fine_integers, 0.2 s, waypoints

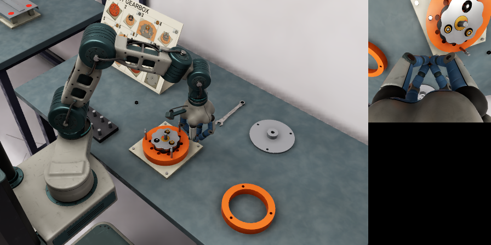R 455 -170 972, 1 -1 -100, 92 40 1, 8, tips 0 -13 157, 14 0 157, 0 14 158, -14 0 158. Base. Camera -242 -740 1966, 52 46 -72, 67 -74 0
45510,-17038,97241,17186,26167,16,826,0,-1320,15743,1370,0,15714,0,1405,15776,-1377,0,15766,0,0,0

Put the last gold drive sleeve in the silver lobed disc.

38862,-8217,99241,17164,26356,-11,0,0,-738,15453,544,0,15304,0,355,15265,-438,0,15290,12,1,-1
